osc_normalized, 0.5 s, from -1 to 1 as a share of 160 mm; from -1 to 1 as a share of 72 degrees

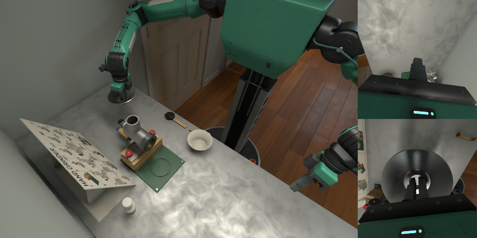R 511 -422 162, 6 -3 -100, -91 -42 -4, 7. L 481 353 264, 40 -22 -89, 92 3 40, 0. Base. Camera 889 219 864, -50 -39 -77, -63 77 2

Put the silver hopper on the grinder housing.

[0.338, 0.674, 0.552, -0.021, -0.061, 0.615, 0.78, 0.000, 0.000, 0.000, 0.000, 0.000, 0.000, 1.00, 0.000, 0.000, 0.000]
